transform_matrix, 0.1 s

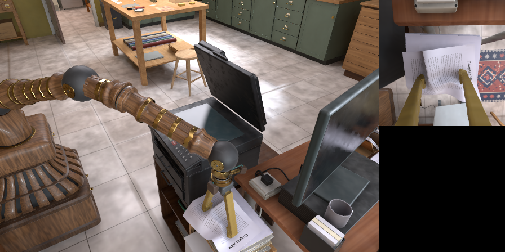R 684 -996 711, 0 0 -100, 12 -99 0, 119. Camera 311 -1480 1585, 38 71 -59, 87 -49 -3
matrix: 0.992 0.124 0.001 0.684 0.124 -0.992 0.000 -0.996 0.001 0.000 -1.000 0.711; gripper: 0.119

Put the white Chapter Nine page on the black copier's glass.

matrix: 0.993 0.122 0.000 0.684 0.122 -0.993 0.000 -0.995 0.000 0.000 -1.000 0.707; gripper: 0.111
